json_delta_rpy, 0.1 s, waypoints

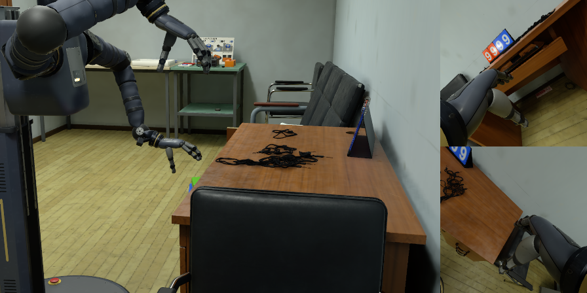R 471 -236 1116, 0 0 -100, 100 0 0, 96, tips 15 -12 123, 21 106 124, 4 106 125, -13 107 122, -28 104 102. L 399 414 676, 49 -7 -87, -86 12 -50, 96, tips 15 12 123, 21 -106 124, 4 -107 125, -12 -107 121, -28 -102 104. Base. Camera 625 -1516 1234, -4 97 -24, 100 5 1

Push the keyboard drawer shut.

{"done": true}
